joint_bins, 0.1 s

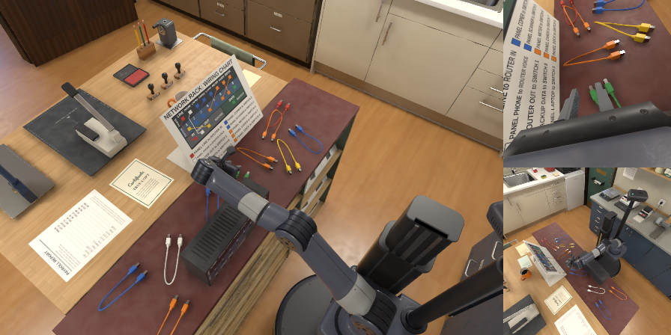R joints 91 60 23 -45 91 -98, -109 -649 951, -71 -4 -71, -7 100 1, 32. Torso joints 338. Base. Camera 473 -171 2005, -48 -32 -82, -57 82 0

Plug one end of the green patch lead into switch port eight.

128 128 130 128 127 129 66 128 128 128 128
